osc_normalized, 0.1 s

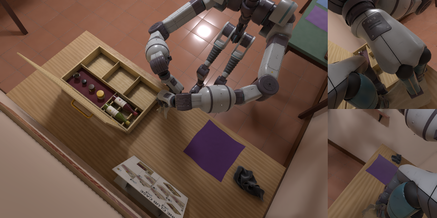R 738 -70 1027, 0 0 -100, 3 100 0, 0, tips 19 44 154, 30 61 154, 6 61 154. L 829 -75 1029, 0 0 -100, 4 100 0, 0, tips 22 -44 154, 29 -63 155, 6 -64 155. Base. Camera 1327 168 2197, -37 -18 -91, -59 81 8

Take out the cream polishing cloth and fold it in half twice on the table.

[0.016, -0.063, 0.018, 0.000, 0.000, 0.000, 1.00, 0.000, 0.000, 0.000, 0.000, 0.000, 0.000, 0.000, 0.000, 0.000, 0.008, -0.067, 0.017, 0.000, 0.000, 0.000, 1.00, 0.000, 0.000, 0.000, 0.000, 0.000, 0.000, 0.000, 0.000, 0.000, 0.000, 0.000, 0.000]
